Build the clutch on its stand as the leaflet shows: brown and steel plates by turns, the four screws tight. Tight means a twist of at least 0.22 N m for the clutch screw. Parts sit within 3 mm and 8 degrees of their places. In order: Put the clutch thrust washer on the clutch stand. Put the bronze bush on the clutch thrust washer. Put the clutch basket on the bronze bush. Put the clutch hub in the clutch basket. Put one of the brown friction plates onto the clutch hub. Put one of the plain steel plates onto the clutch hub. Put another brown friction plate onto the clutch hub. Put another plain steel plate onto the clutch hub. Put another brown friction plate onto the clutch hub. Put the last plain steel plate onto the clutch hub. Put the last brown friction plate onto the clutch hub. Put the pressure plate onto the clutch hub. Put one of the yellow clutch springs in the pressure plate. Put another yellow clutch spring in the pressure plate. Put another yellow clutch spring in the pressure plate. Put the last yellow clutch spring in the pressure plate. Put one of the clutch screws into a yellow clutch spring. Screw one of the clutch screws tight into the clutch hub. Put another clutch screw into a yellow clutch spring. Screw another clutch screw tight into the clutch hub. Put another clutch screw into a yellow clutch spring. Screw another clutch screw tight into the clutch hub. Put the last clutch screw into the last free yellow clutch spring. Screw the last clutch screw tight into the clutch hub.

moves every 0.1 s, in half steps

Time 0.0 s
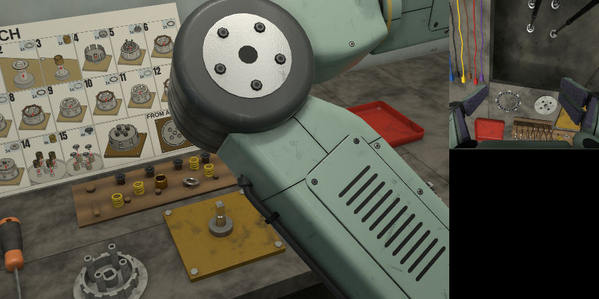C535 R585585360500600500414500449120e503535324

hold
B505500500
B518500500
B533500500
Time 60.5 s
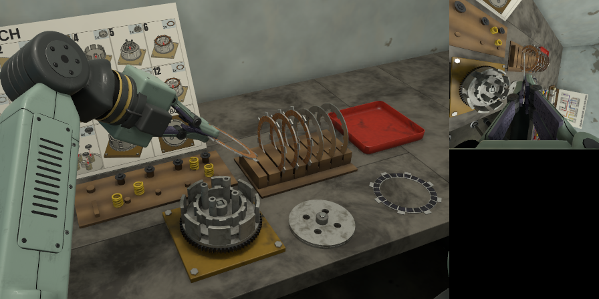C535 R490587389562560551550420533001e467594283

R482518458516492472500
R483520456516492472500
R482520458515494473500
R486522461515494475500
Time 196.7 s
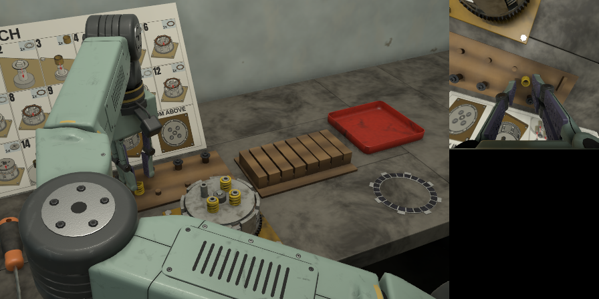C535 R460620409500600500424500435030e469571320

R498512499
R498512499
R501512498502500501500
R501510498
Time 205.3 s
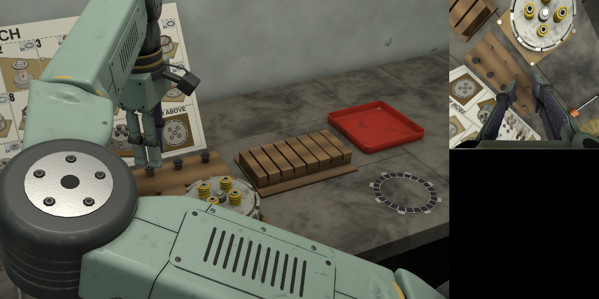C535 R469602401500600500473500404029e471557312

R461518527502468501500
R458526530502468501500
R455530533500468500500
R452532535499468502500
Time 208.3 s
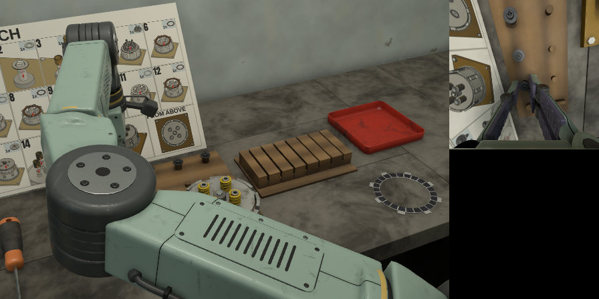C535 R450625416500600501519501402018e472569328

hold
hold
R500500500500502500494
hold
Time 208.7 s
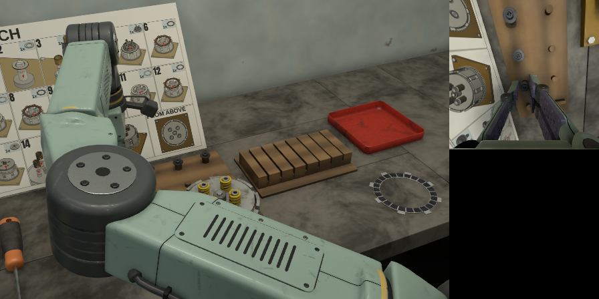C535 R450625416500600501518501402017e472569328

hold
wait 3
R500496500
R499492502
R499486502
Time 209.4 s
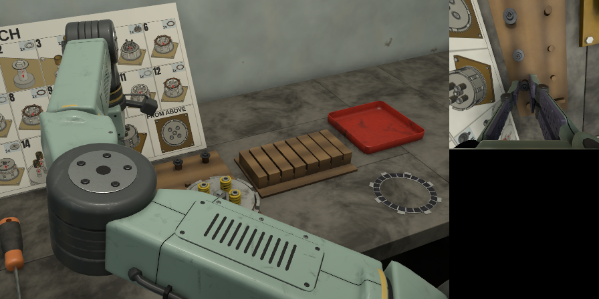C535 R450624416500600500518500402017e472569328

R502480501499498502500
R503474499501494503500
R505472497500488500500
R510472491500480500500
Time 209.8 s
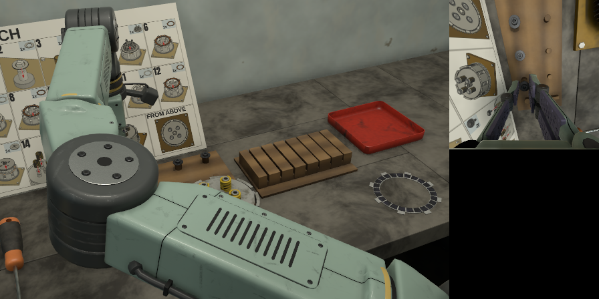C535 R451618415500600501524501403017e472566328

R516470489498472499500
R519468487498466499500
R522470486498462499500
R524474485500462500500
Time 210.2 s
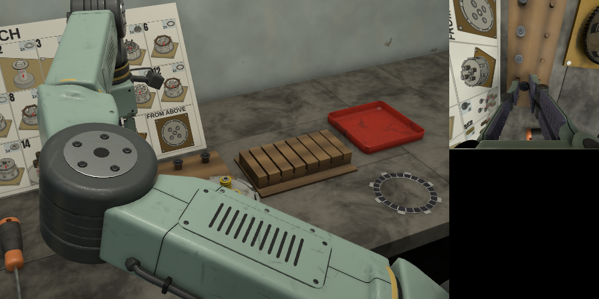C535 R455612413499600500549500413017e472561325

R527476484500462500500
R527478482501462498500
R527480482501462498500
R527480484500460500500
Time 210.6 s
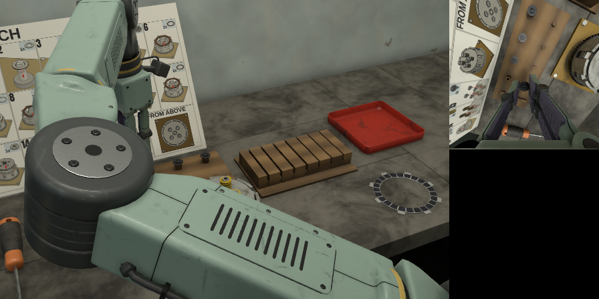C535 R461607409499600500571501430017e472557320

R527480484498460499500
R527478484498462499500
R527480482500462500500
R527480482500462500500
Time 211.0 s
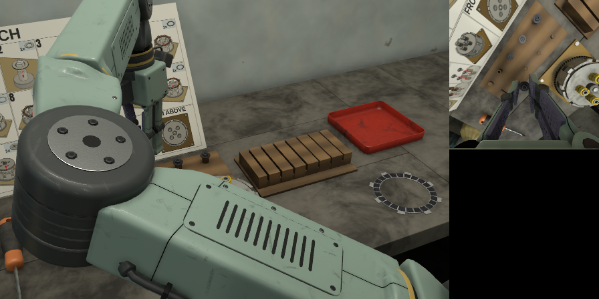C535 R467603405499600500589501454017e473552316

R527482482501462498500
R527484482501462498500e498498482
R529486482500462500500e495506484
R532492481500462500500
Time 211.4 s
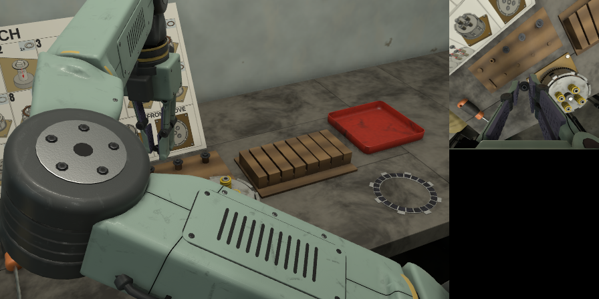C535 R473600401499600500598501480017e473551312

R533496477498462499500
R535498476499460497500e496504480
R535500476501462498500e492514480
R535502476500462500500
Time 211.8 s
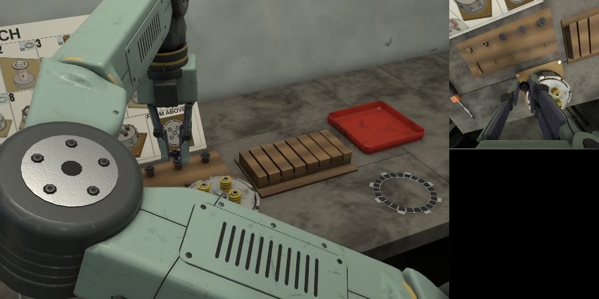C535 R480599396500600500600500509017e473551307

R536498474500460500500e501490479
R535496476500462500500e495506484
R535498476498462499500e494512485
R533500477499462497500
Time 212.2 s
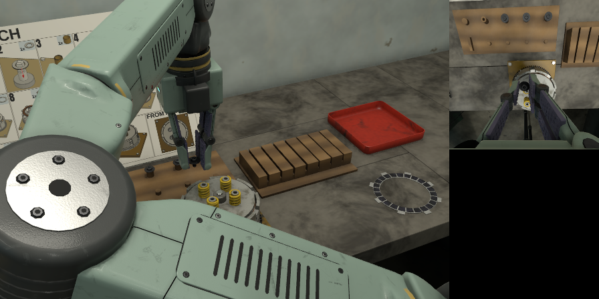C535 R488599391499600500593501537017e472551303

R533498477501462498500
R536498474500462500500e497504484
R538498475500462500500e493512489
R537502479498462499500
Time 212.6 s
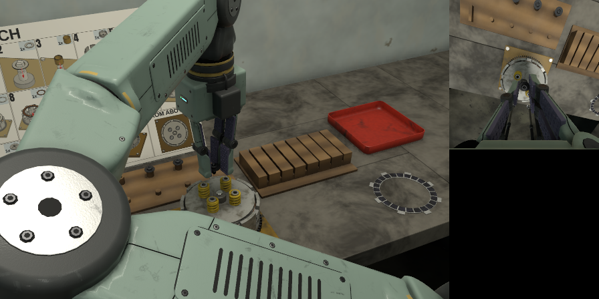C535 R496599386499600500579500562017e472551300

R534502480498464499500
R530504480500468500500
R525506483501476498500e497508491
R517512487501486498500e490528499
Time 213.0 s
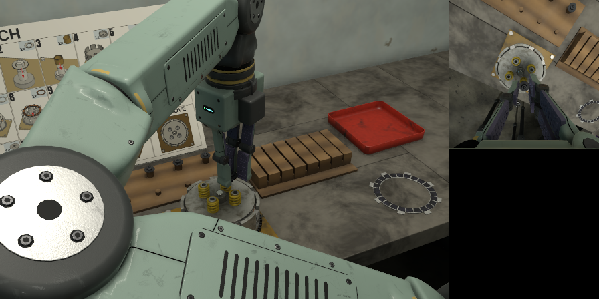C535 R502600382500600500564500577017e473549297

R511514493e489530502
R506512496
R505506497
R503504499
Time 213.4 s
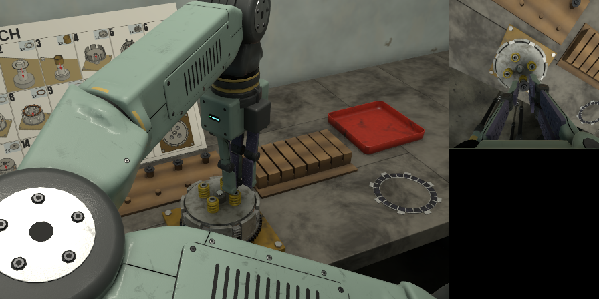C535 R503602381500600500563500578017e471553297

hold
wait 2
R498500499
R498504499
R498506499
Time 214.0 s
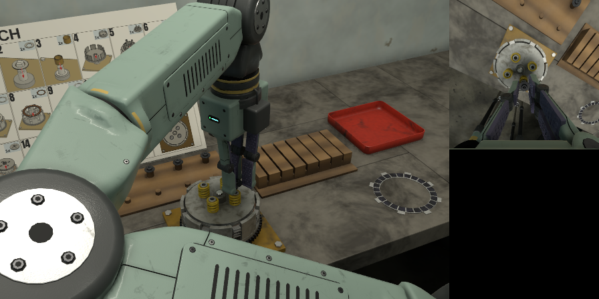C535 R503602381500600500563500577017e471553297

R496504499
R496502499
hold
hold
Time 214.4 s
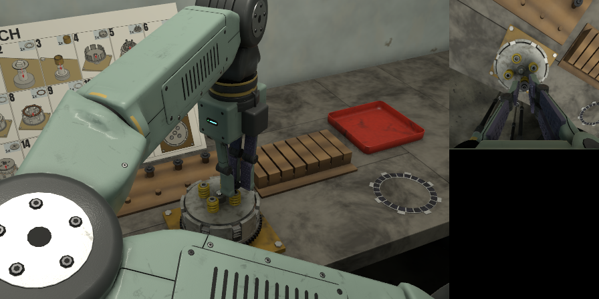C535 R502603381500600500563500577017e471553297

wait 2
R502502501
R502504501501500498500
R500504500
hold
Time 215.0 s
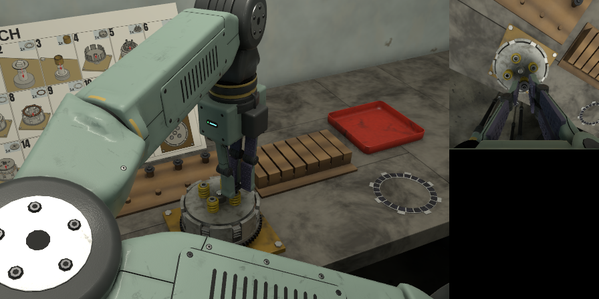C535 R503604381501600500563500577017e471554297

R500502500
R500504500
hold
R499504502
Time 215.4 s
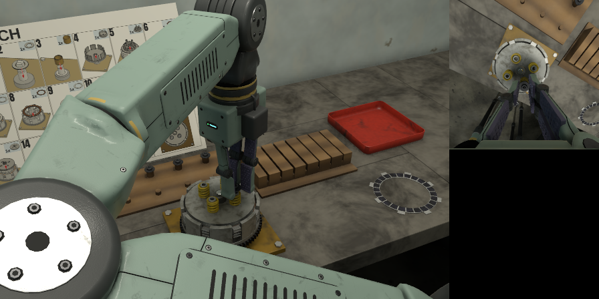C535 R503604381501600500563500577017e471554297

R499504502
R499504502
R500504500
hold
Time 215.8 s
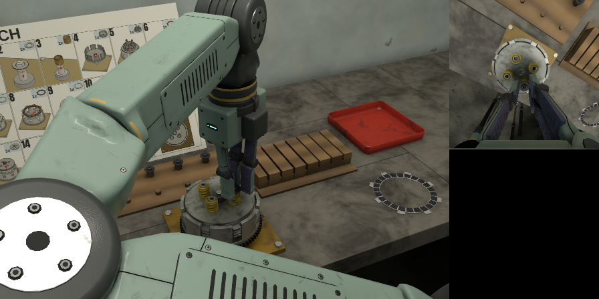C535 R503605381500600500563500577017e471554297

R500506500
hold
R497500501
hold
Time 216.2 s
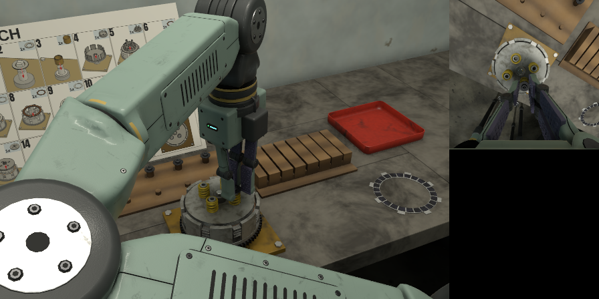C535 R502605381501600500563500577017e471554297

hold
hold
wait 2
R499500502499510502500
R499502502499538502500
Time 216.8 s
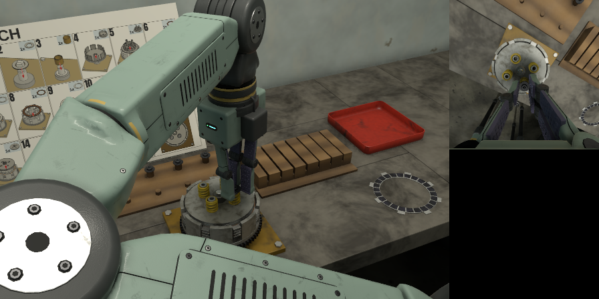C535 R502605381500600500565500576017e471555297

R500502500502560501500
R500502500502570501500
R499502502500572500500
R499502502500572500500
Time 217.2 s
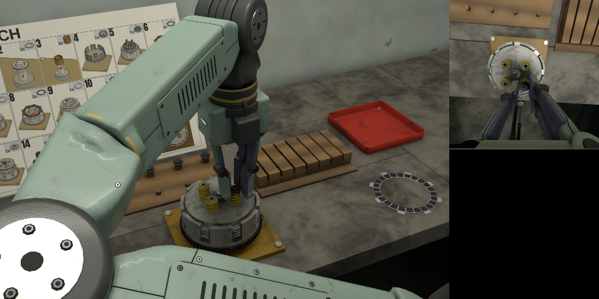C535 R503605381500600500593500537017e469560298

R500502500500570500500
R500502500500568500500
R499502502500570500500
R499502502500570500500
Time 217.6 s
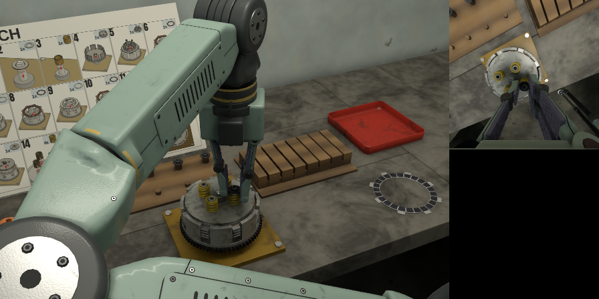C535 R503605381500600500599500485017e467566300

R500504500500570500500
R498502499500570500500
R498502499500570500500
R499502502500570500500
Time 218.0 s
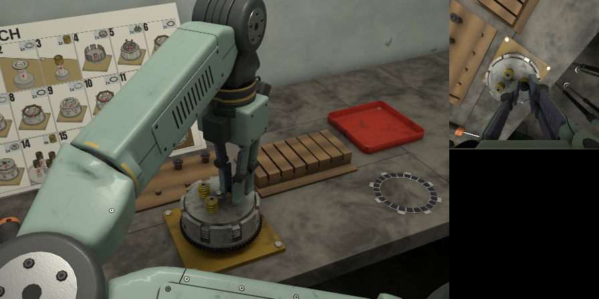C535 R503605381501600500578499437017e466571302

R499502502501568503500
R499502502501570503500
R500502500500570500500
R500502500500572500500
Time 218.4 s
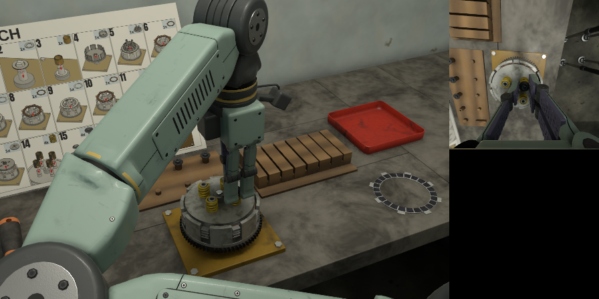C535 R503605381500600500536500407017e466576304

R499502502500570500500
R497502501500570500500
R497502501500558500500
R500504500499532502500
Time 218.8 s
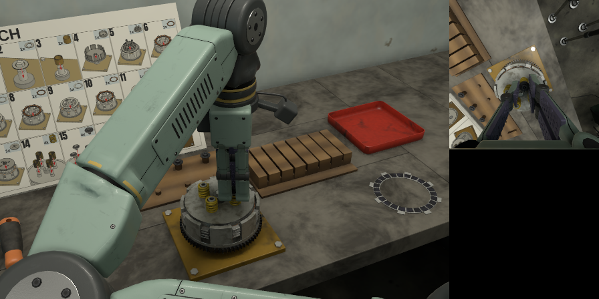C535 R503605381501600500488500401017e466580306

hold
hold
R500500500500500500515
R500500500500500500506
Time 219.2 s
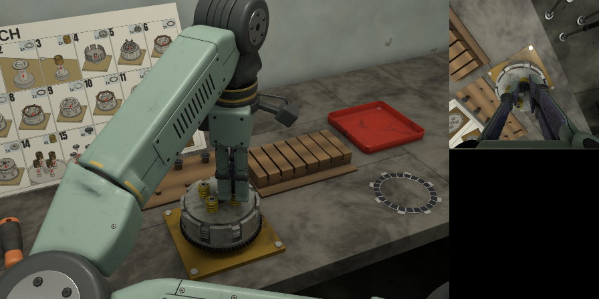C535 R503605381500600500483500401018e466580307

hold
hold
hold
R500498500
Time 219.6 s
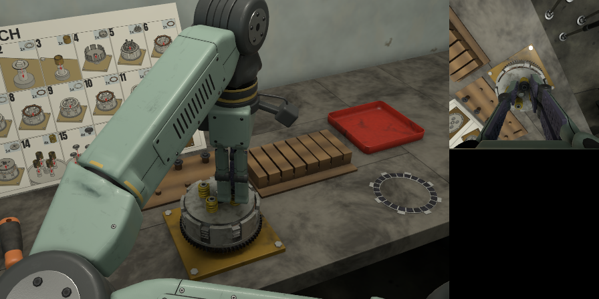C535 R503605381500600500483500401024e466580307

R497494501500498500500e501480492
R497492501500490500500e503460484
R500490500500478500493e505446479
R500492500500458500500e511422468
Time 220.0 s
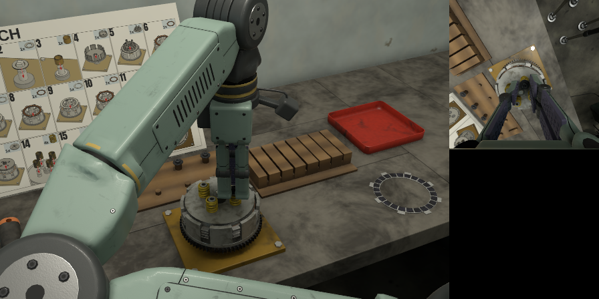C535 R503603381500600500495500400018e466573304

R500496500500436500500e517410463
R500500500500418500500
R500500500501404498500
R500500500503398499500e517454480
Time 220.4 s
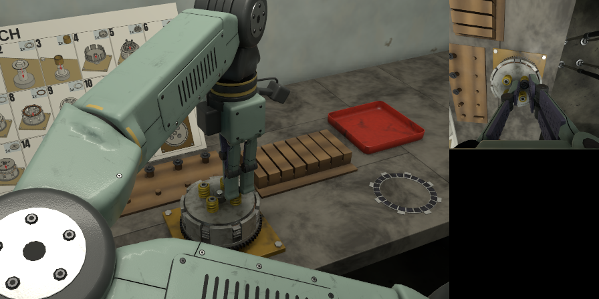C535 R503603381500600500556499417017e469558298

R500500500502396501500
R500500500500394500500e506484494
R498500499500392500500e503494497
R498500499500394500500e503492497
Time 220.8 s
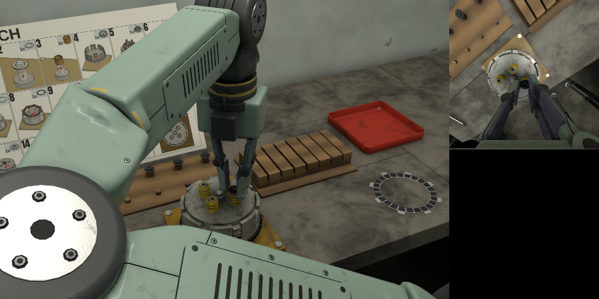C535 R502603381500600500598500482017e472552296

R500500500500392500500e498502499
R502500501500392500500e497508501
R502500501500392500500e497504501
R500498500500394500500e501496498
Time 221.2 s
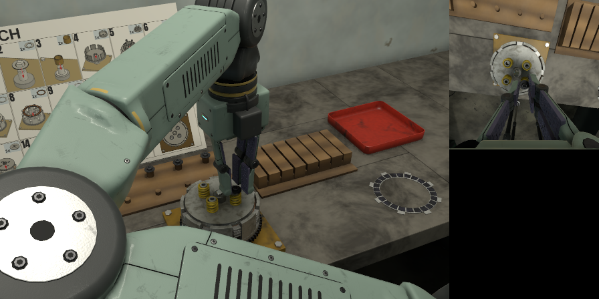C535 R503603381500600500581500558017e472552296

R500500500500392500500e501496498
R500500500500392500500e497506501
R500500500500394500500e500500500
R500500500500400500500e500500500
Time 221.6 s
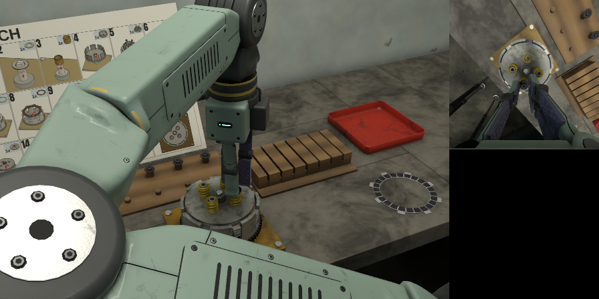C535 R502603381500600500515500599017e472552296

R500500500500412500500e500500500
R500500500500428500500
R500500500500444500500e503496499
R500500500500468500500
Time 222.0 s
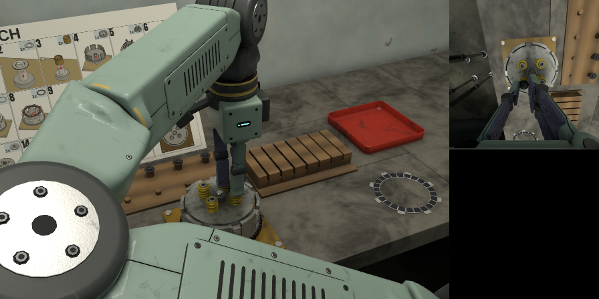C535 R502603381500600500466500594017e472551296

R500502500500488500500
R500500500
R500500500500500500500
hold
R501500498
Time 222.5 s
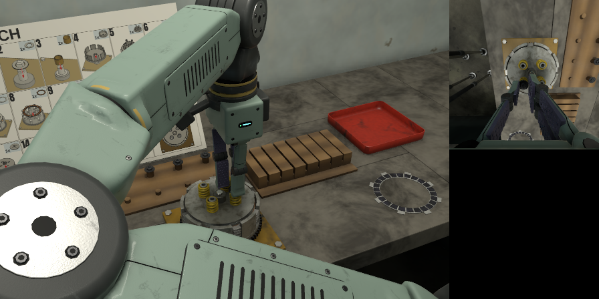C535 R502603381500600500464500593017e472551296

R503502497
hold
R501502498
R500504500
hold
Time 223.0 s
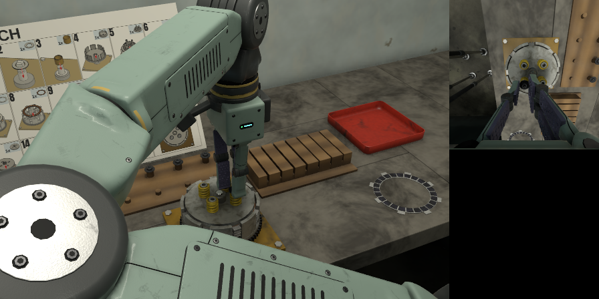C535 R503603380500600500464500593016e472551296

R500500500
hold
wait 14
R500502500
R500502500500500500490
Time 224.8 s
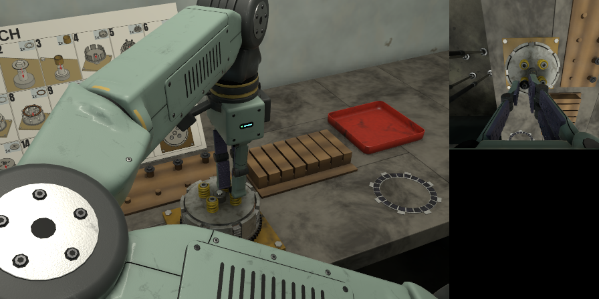C535 R503603380500600500464500593017e472551296

R500504500
hold
hold
hold
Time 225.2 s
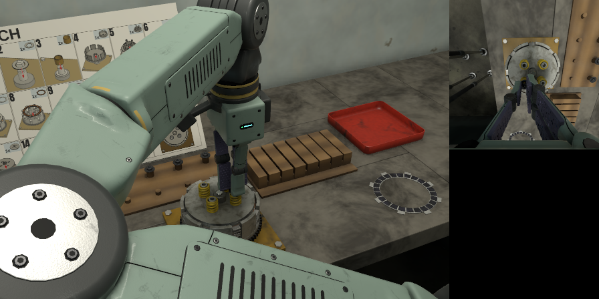C535 R503603380500600500464500593008e472551296

hold
hold
hold
hold
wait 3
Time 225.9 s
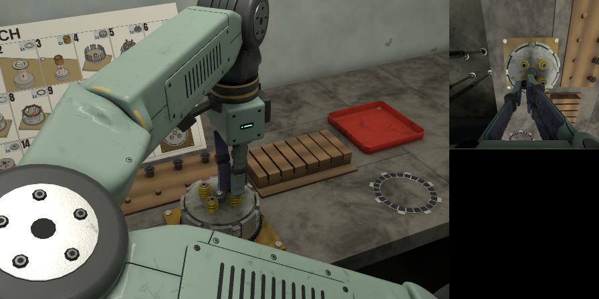C535 R503603380500600500464500593008e472551296

R500502500500524500500
R500502500500550500500
R498502499500574500500
R497502501500594500500
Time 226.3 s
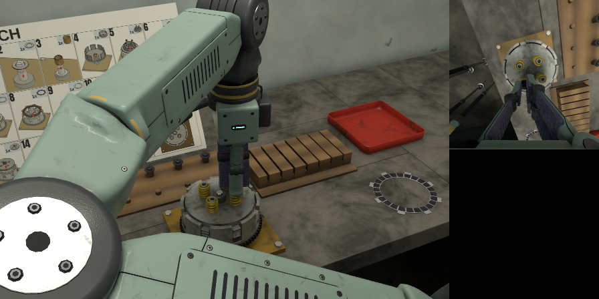C535 R503603380500600501496499600008e471555296

R497502501500604500500
R500504500500602500500e490528509
R500502500500602500500e496512505
R500502500500604500500e501500503
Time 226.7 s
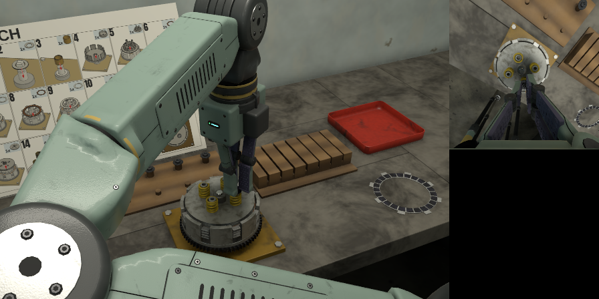C535 R503603381500600500566500575008e469561298

R499502502500604500500e501500503
R499502502500604500500e499508504
R499502502500606500500e499500502
R499502502500602500500e500500500
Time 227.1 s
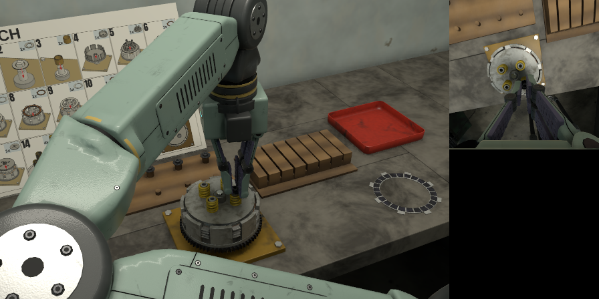C535 R503603381500600500600500507008e469561299

R500502500500602500500e501496498
R500502500500602500500e500502500
R500502500500604500500e501496496
R500502500500604500500
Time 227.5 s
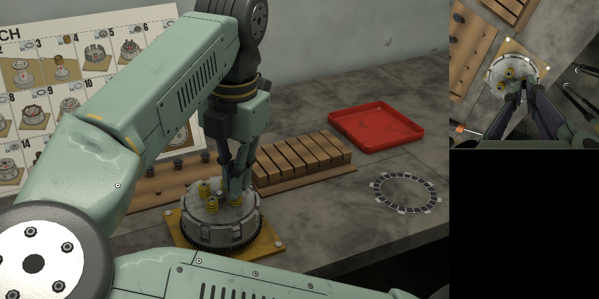C535 R503604381500600500577500436007e469560299

R500502500500602500500e498498499
R502502501500604500500e500498500
R500502500500602500500e503492497
R500500500500604500500e500504500
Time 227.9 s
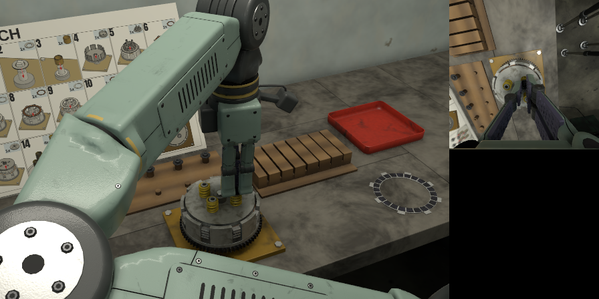C535 R503604381500600500511500401007e469560299

R500500500500602500500e498502499
R500502500500602500500e498504499
R500502500500604500500e501496498
R500502500500604500500e501500498
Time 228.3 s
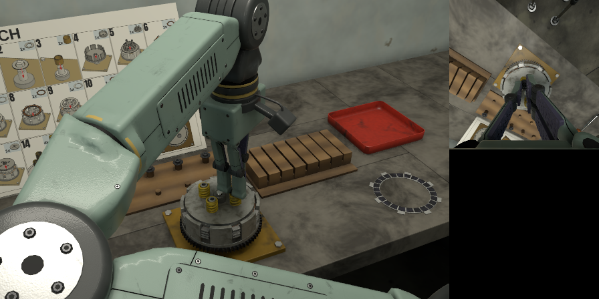C535 R503604380500600500438500421007e469561299

R501502498500602500500e497508501
R501502498500602500500e500502500
R500502500500592500500
R500502500500578500500e496518507
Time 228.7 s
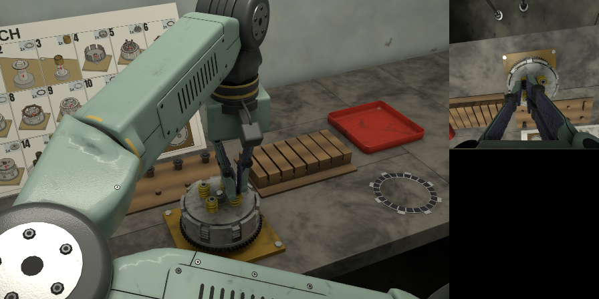C535 R503604380500600500402500481007e468562299

R500502500500562500500
R500502500500544500500
R500502500500522500500
R500502500500508500500
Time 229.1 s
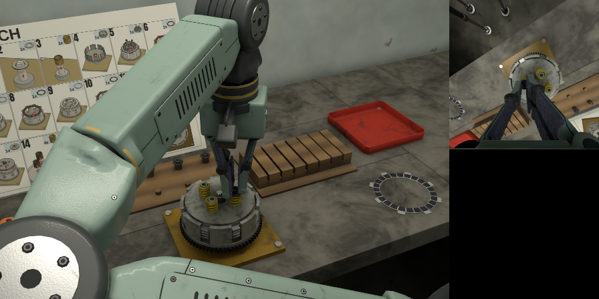C535 R503604380500600500401500515007e468565300

hold
hold
R500500500500498500508
R500498500
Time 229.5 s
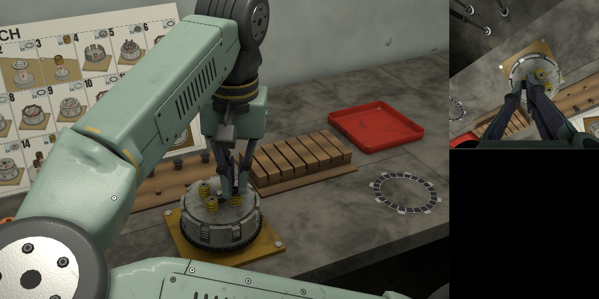C535 R503604380500600500401500516007e468565300

R500496500
R500496500500496500500
R500498500500476500500
R499500502500450500500
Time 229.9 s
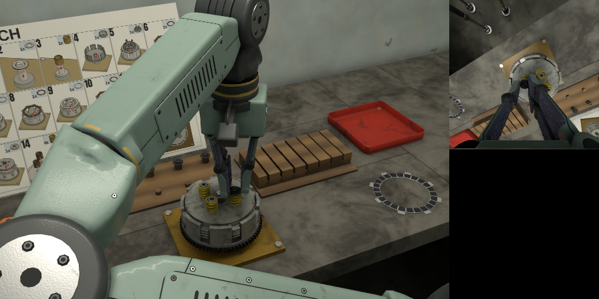C535 R503603380500600500400500509016e468564300

R500500500500422500500
R500500500500404500500
R500500500500396500500e516452484
R499500502500392500500
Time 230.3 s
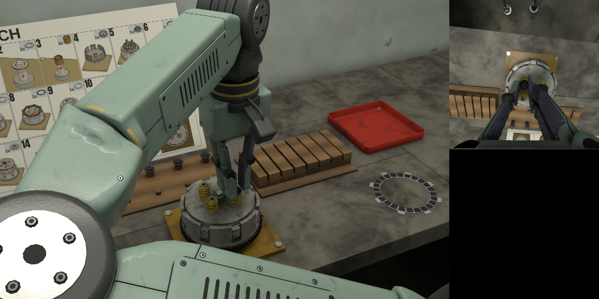C535 R503603380500600500416500445016e470556298

R500498500500392500500e511472491
R498498499501390498500e506486494
R498500499501392498500e501498496
R498500499500394500500e500496500
